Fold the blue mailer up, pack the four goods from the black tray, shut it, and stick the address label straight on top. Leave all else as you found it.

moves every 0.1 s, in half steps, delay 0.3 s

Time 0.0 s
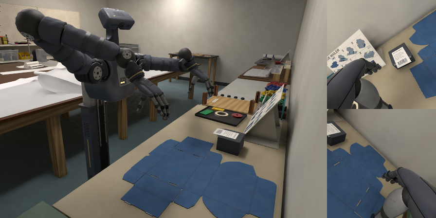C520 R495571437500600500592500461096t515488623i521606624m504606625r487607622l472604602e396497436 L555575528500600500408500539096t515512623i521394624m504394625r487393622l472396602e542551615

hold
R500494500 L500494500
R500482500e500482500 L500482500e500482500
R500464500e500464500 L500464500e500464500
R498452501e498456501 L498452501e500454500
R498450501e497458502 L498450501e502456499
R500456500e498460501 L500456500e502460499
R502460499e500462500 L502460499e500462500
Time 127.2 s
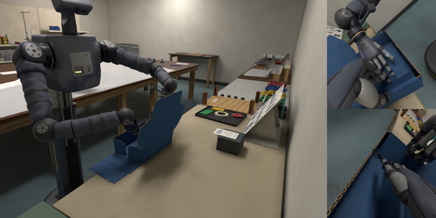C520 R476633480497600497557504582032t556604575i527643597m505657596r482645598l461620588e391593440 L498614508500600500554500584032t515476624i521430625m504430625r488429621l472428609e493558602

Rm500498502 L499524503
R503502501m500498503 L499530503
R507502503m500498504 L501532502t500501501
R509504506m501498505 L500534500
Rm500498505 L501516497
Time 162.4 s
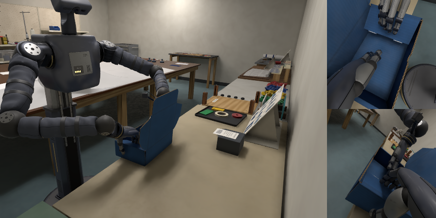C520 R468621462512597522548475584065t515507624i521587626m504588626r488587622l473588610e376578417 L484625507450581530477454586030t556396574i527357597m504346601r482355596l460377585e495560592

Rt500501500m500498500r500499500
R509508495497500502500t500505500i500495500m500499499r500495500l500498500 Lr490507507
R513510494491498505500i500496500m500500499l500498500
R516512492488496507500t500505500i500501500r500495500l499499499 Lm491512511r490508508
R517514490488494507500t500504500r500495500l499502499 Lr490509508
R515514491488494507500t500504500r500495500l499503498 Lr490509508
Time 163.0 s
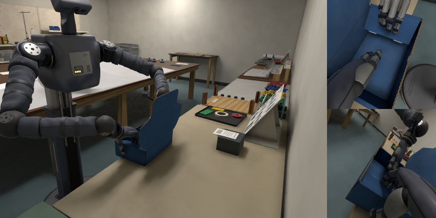C520 R468622462512597520548477584062t515510624i521586626m504587625r488584622l473585610e377578417 L484625507450581530477454586030t556396574i527357597m504346601r482355597l460377585e495560592

R509514492490498506500t500504500r500501500l499507498 Lr490509508
R505512492491500505500t500504500r500501500l499508498
R502510492
R502510492496500505500t500503500i500501500
R501512490496500505500t500503500
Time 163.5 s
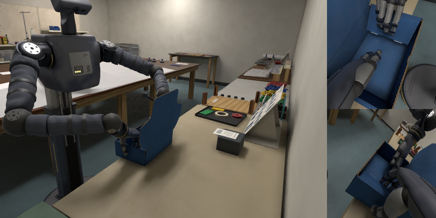C520 R469624460506599510546488588056t515516624i521588626m504588625r488582622l473584611e382576418 L484625507451582530476454586030t556396574i527357597m504346602r482355597l460377585e495560591

R501510490495500503500
R501510490495502503500t499503500r499500500 Lm491512511
R502508492
R502506492498500504500t500502500
R504506491496500505500t500502500r500499500 Lr490509508
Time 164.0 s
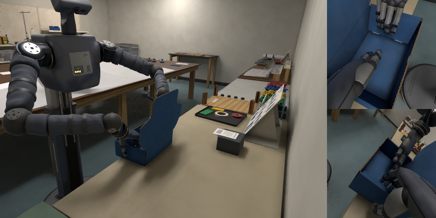C520 R468626458504600506546493589053t516520624i521589625m504588625r488583622l472590609e382575417 L484625507451582530476454586030t556396574i527357597m504346602r482355597l460377585e495560591

R505506492495500503500t500502500r501500500
R503506493497500502500t500502500
R503506493497500502500t500502500
R503504493497500502500t500502500m500499500
R504504495497500502500t500502500
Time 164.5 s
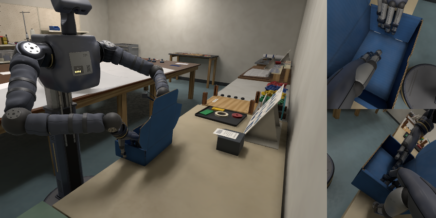C520 R467626457502600503546497589050t515524624i521590625m504589625r488585621l472590609e382575417 L484625507451582530476454586030t556396574i527357597m504346602r482355597l460377585e495560591

R505504497t500502500m500499500r499500500
R507504500i500499500m500499500
R508504502t500502500i499500500
R508504502i499500500
Rt500502500i500499500
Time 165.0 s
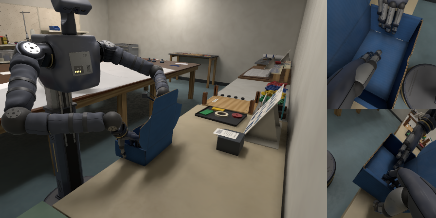C520 R467626456501600500546500589048t515527624i521590625m504589625r487586621l472590609e383574416 L484625507451582530476454586030t556396574i527357597m504347602r482355597l460377585e495560591

R507506500i501500500
R506506499t500502500 Lm491512512
hold
Rt499502500 Lm491512511
Lm491513512
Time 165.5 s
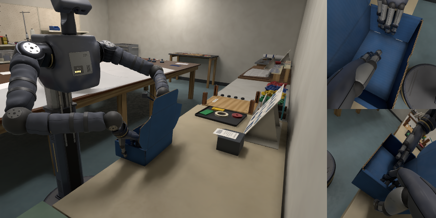C520 R468626457501600500546499589045t516529624i521590625m504589625r487586621l472590609e383574417 L484625507451582530476454586030t556396574i527357597m504347602r482355597l460377585e495560591

Ri500486500m500489500
Ri501491502m500490501 Lm491512511
Ri504492502 Lm491513511
Ri505493502
Ri504491501 Lm491512510
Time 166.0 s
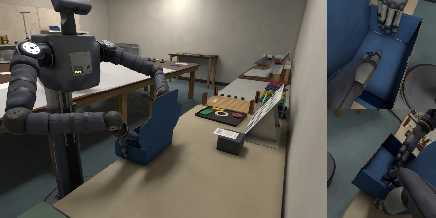C520 R468627457501600500546499589038t515531624i521585626m504584625r487586621l472590609e383574417 L484625507451582530476454586030t556396574i527357597m504347603r482355598l460377585e495560591

Ri501487500m500496500
R505504497499500503500m500496500 Lm491511510r490508507
Ri499491499 Lm491511510
hold
hold
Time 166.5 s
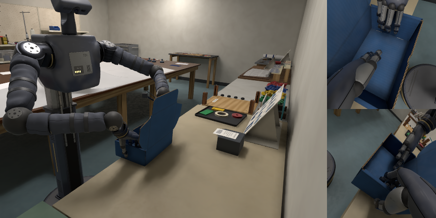C520 R468627457501600500546500589031t515531624i527577628m504578626r487586621l472590609e383574417 L484625507451582530476454586030t556396574i527357597m504347602r482356598l460377585e495560591

Ri495486498m500491500 Lr490508507
Ri496490499m500489499
Rm500489498
Rm500487496
Rm500486495
Rm500486495
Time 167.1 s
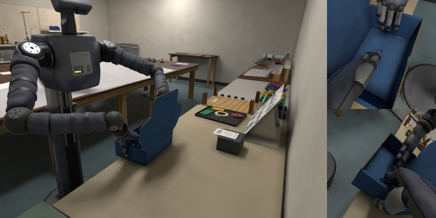C520 R468627458500600500546500589026t515532624i524573628m504572627r487586621l472590609e384574417 L484625507451582530477454586030t556396574i527357597m504347602r482355598l460377585e495560591

Ri498493499
Ri498491499m501487495
Ri498491499
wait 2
R502500487t500503500i499487497m502498499r501495500l500496500
hold
R503498486t500503500r500495500l500496500
R503496486t500503500m500498499r500495500l500495500
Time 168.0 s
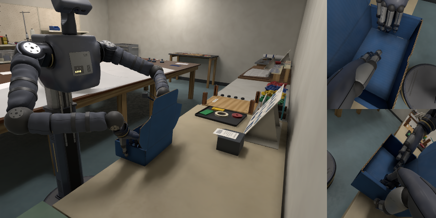C520 R468627458500600500546500589022t515532624i522570628m503569626r487585621l472588609e384574417 L484625507451582530477454586030t556396574i527357597m504347602r482355598l460377585e495560591

R502496487t500503500r500495500l500495500
R502496487t500503500m500498499r500495500l500495500
R503496489t501506498i499483496m500496499r500492500l500492500
R503496489t503523490i498473492m501490497r500485500l500485500
Rt505537479i497464487m501486495r500484500l500482500
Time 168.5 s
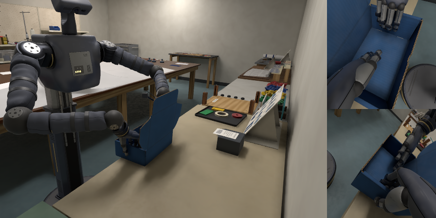C520 R468626458500600500546500589020t515536625i522571628m504571626r488576622l472580609e383574417 L484625507451582530477454586030t556396574i527357597m504347602r482355598l460377585e495560591

Rt506539476i497461484m501484494r500488498
Rt506539476m500485494r501491497 Lm491511510
Rt505538476m500489496r501493497l501497499
R508500498t505534478i497471487m500494498r501495498l501497499
R508502498
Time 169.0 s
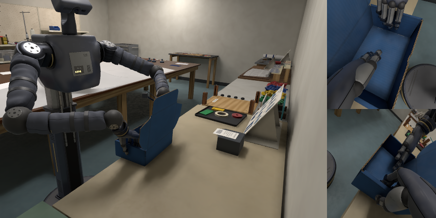C520 R467625456500600500546500589003t516543622i522561626m505562623r487561621l472561609e383574416 L484625507451582530477454586030t556396574i527357597m504347602r482355598l460377585e495560591

R509504499
R509508499 Lr490507506
R510510501
R508512502
R508512502
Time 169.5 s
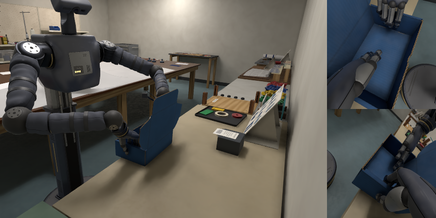C520 R467626457500600500546500589003t516543622i522561626m504562623r488561621l472560609e383574417 L484625507451582530476454586030t556396574i527357597m504347602r482355598l460377585e495560591

R510512501 L500536519m491511511
hold
Lr490508507
Rt504535478i497473487m500494497 L500530516
L500502512525496515500
R507512500 L502472503
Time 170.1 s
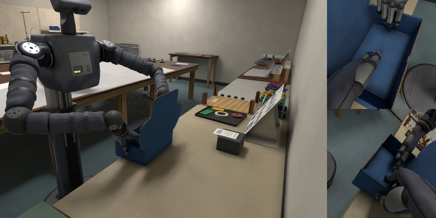C520 R467626457500600500546500589003t516543622i522561626m504561623r488560621l472560609e384574417 L484625507450581530476454586030t556396574i527357597m504346602r482354597l460377585e495560591

L506456487518500510500m494511510r493508507
L506452468504508502500m499503502r502499500
L505470466492518495500m507495495r506494495
L505492474485524490500m508492493r507494494
Rt504534479i496473488r500496499 L507506481483526487500m506491492r507496496
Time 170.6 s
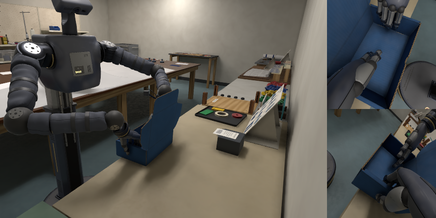C520 R469626457500600500546500589003t516543622i523560626m504561623r488560621l473560609e384574417 L485618506447577536478447582024t556396574i527357597m496357613r472363604l460377585e497557587

L505512485481528488500
R500512500 L503514489481528488500m501498497
L502514492480528486500
L502514492480528486500e497502511
L502516492480528486500m500501500
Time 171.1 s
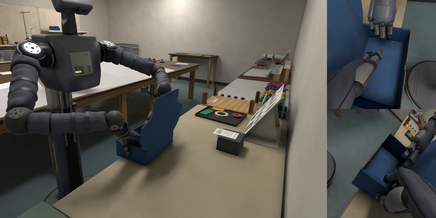C520 R468626457500600500546500589003t516543622i523561626m504561623r488561621l473560609e384574417 L486617500462586534493460591030t556396574i527357597m504347603r482355598l460377585e497558585

L503518493480528486500m500501500
L504520495481528488500m500496495
L504520495481526488500
Rt503533480r500495498 L504520495480526486500
L503522498480528486500
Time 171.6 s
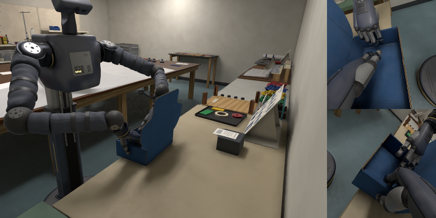C520 R468626457500600500546500589003t516543622i523561626m504561623r488561621l472560609e384574417 L487621498483596523516479596027t556396574i527357597m504353609r482355598l460377585e495560588

L503524498481528488500m500501500
L503522498485524490500m500497496
L503516498489516493500
L503510498493508497500
hold
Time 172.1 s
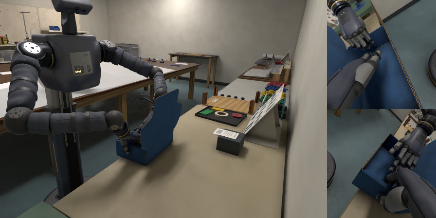C520 R468626457500600500546500589003t515543622i523561626m504561623r487560621l472560609e384574417 L488627496498600508539493592027t556396574i527357597m504351608r482355598l460377585e493564591

hold
L502500499500500500500
L501502497m500501500
L495512489m500497496
L490522476
L485528467
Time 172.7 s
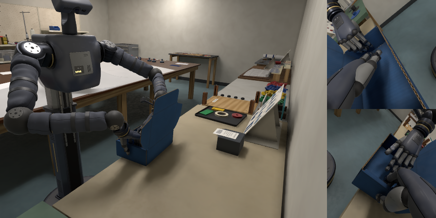C520 R468626457500600500546500589003t515543622i523561626m504561623r487560621l472560609e384574417 L489628496501600504544496590028t556396574i527357597m504350606r482355598l460377585e493565591

L484530463500498500500
Rt503532481m501493497r501495498 L484526465
L486520469
L487516475
L491516482
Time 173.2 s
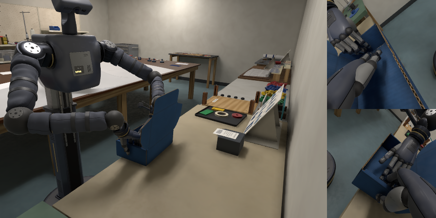C520 R468626457500600500546500589003t515543622i523561626m505561623r487560621l472560609e384574417 L485635488501600504543496590028t556396574i527357597m504350606r482355598l460377585e491569583

L497516490
L499516498m500497496
L500514500m500498496
Lm500498496
Lm500498496
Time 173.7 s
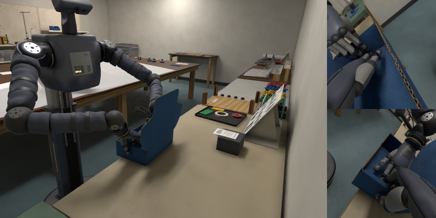C520 R468626457500600500546500589003t515543622i523560626m505561623r488560621l472560609e384574417 L483638484501600502543497590029t556396574i527357597m504348604r482355598l460377585e490571580

Lm500498496
Rt501525487i497480492m500495497r500496499 Lm500499496
Rt500509497i499493498m500498499r500499500l500499500
Rt500499500i501501500m500501500r500501500l500501500 Lm500501498
Rt500498500i501502500m500502500r500502500l500503500 Lm500500497
Rt500497500i500503500m500504501r500503500l500503500 Lm500500499
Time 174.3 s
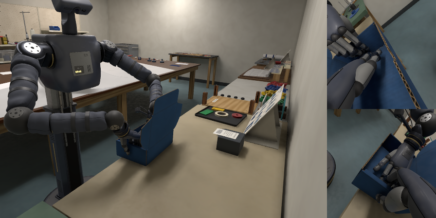C520 R468626457500600500546500589003t515542622i521561626m505561623r488560621l472560609e384574417 L483638484501600502543498590030t556396574i527357597m504346601r482355598l460377585e490572580

Rt500497500i500504500m500506501r500504500l500505500 Lm500501500
Rt500486501i500509499m500515502r500509500l500510500 Li500501501m500501502
Ri499507499m499519503r500506500
Rt500489501i499503499m498521503 Lm500502503
Ri499500500m498521504 Li500501502
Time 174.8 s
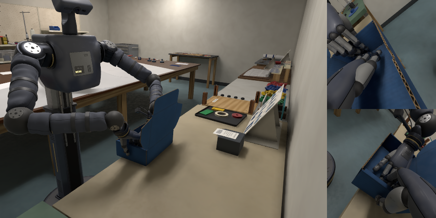C520 R469626457500600500546499589009t515538623i523564627m505561622r488564621l472563609e384574417 L483639484501600503543497590031t556396574i527356596m504345597r483354597l460377585e490572580

Rm497522504 Li500499500m500502503
Rm497522503
R505504509m497522503 Lm500502503
R505494509m498521502r500501500 Li500499498
R505484509m498521502 Lm499503503
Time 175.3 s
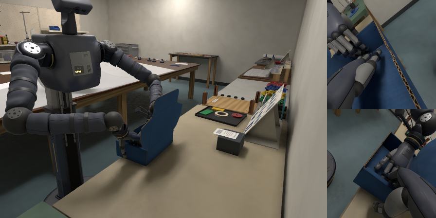C520 R468627456500600500547500589031t515524624i521570626m504571624r487570621l472572609e383574417 L483639485500600502543498590031t556396574i527356597m505345599r483355597l460377585e490572581

R504476507 Lm499503504
R501468506 Li500499498m499504505
R500460504m500508500 Li500499498
R500454500m501497500 Lm499504505
R502454492500500500500m502485499
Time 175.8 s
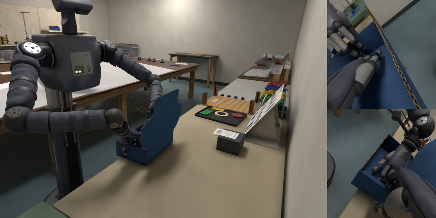C520 R468622456500600500547500589040t515524624i521570626m502587626r487571621l472572609e384572416 L483639484500600502543499590030t556396574i527357598m505345600r483355597l460377585e490572580

R504460484m501482499e503476486
R504476479m501485499 Lm500504504e506492494
R504490476m500491500
R503498482m500495500 Lm500504504
Lm500504505
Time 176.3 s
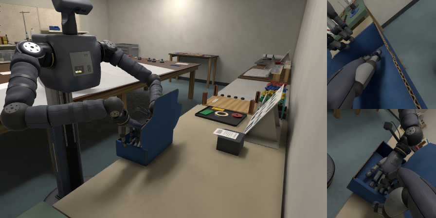C520 R469611455500600500546500589034t515524624i521570626m504577626r487571621l472572609e384567413 L482638484501600502543498590029t556396574i526359600m504346601r483355598l460377585e490571580

hold
hold
hold
Lm501504504
R498500501
R496500500
